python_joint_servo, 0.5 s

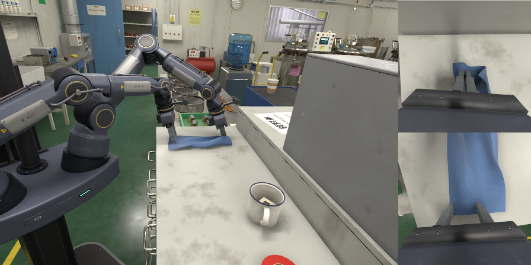R joints -78 87 1 30 -15 72 43, 226 445 17, 20 16 -97, 63 -77 0, 54. L joints 90 31 63 94 -61 48 -149, 399 585 18, 27 22 -94, 63 -78 0, 4. Torso joints 575. Camera 790 -213 456, -50 75 -43, 82 57 6
right.servo_j([-1.367, 1.514, 0.016, 0.527, -0.259, 1.252, 0.751])
right.gripper.move(0.054)
left.servo_j([1.564, 0.542, 1.095, 1.648, -1.060, 0.842, -2.598])
left.gripper.move(0.004)
torso.move(0.575)

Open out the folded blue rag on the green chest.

right.servo_j([-1.366, 1.500, 0.016, 0.540, -0.258, 1.256, 0.749])
right.gripper.move(0.055)
left.servo_j([1.562, 0.546, 1.090, 1.648, -1.064, 0.840, -2.596])
left.gripper.move(0.006)
